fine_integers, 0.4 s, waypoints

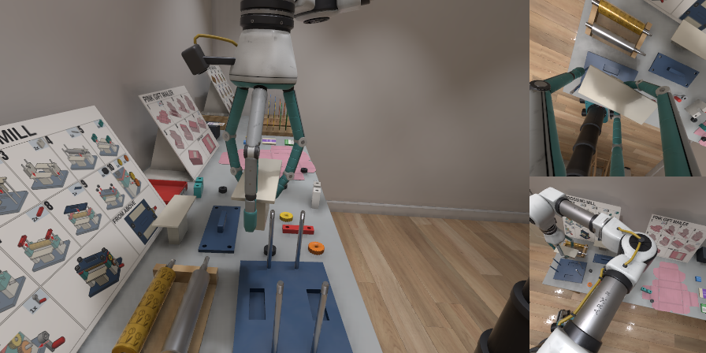R 510 -194 197, 0 0 -100, -47 -88 0, 61, tips 0 -76 199, 16 7 200, -16 7 200. Base. Camera 633 127 364, -34 -86 -38, -93 35 5
51016,-19438,19673,30468,-7552,-53,6120,0,-7635,19943,1584,722,20014,-1572,709,20008,0,0,0

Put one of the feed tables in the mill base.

51951,-15859,9926,30986,-5310,87,4677,0,-7556,19965,-287,420,19423,299,410,19419,-3,15,-1
